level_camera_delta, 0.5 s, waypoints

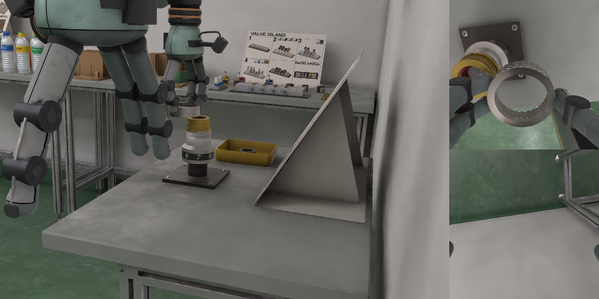R -90 107 340, 0 100 0, 39 0 92, 126, tips 0 -75 146, 12 74 147, -12 74 147. L -71 160 885, 0 100 0, -45 0 -89, 50, tips 0 32 144, 12 -35 146, -12 -34 146. Base. Camera 1170, 1 27 96, 100 -4 0

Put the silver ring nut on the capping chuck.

R500500501500500500500 L525501549500473501485t500466488i500529492m500528493 B500500500
